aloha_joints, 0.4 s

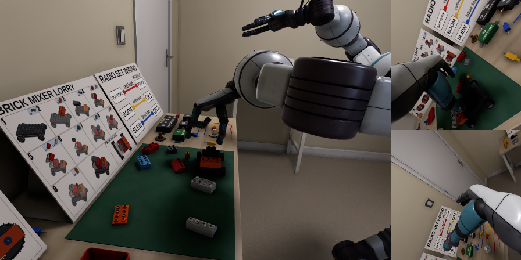R joints 112 120 -35 143 -115 75 -23, 481 -539 450, 97 7 -25, 1 -98 -22, 119, tips 21 -14 152, 30 130 154, 6 130 155. L joints 134 -1 -94 97 51 -99 66, 699 -243 96, 21 42 -89, -93 36 -5, 58, tips 21 -5 153, 21 -112 155, 9 -54 92. Torso joints 268. Base. Camera 825 539 414, -11 -93 -35, -99 11 4
[2.332, -0.020, -1.634, 1.694, 0.887, -1.728, 1.150, 0.48, 0.021, -0.005, 0.153, 0.021, -0.112, 0.155, 0.009, -0.054, 0.092, 1.953, 2.090, -0.618, 2.491, -2.008, 1.315, -0.403, 1.00, 0.021, -0.014, 0.152, 0.030, 0.130, 0.154, 0.006, 0.130, 0.155, 0.268, 0.000, 0.000, 0.000]

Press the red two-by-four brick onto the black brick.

[2.325, 0.079, -1.633, 1.687, 0.868, -1.315, 0.726, 0.50, 0.021, -0.002, 0.153, 0.021, -0.113, 0.155, 0.009, -0.054, 0.093, 1.952, 2.089, -0.617, 2.490, -2.007, 1.316, -0.403, 1.00, 0.021, -0.014, 0.152, 0.030, 0.130, 0.154, 0.006, 0.130, 0.155, 0.267, 0.000, 0.000, 0.000]
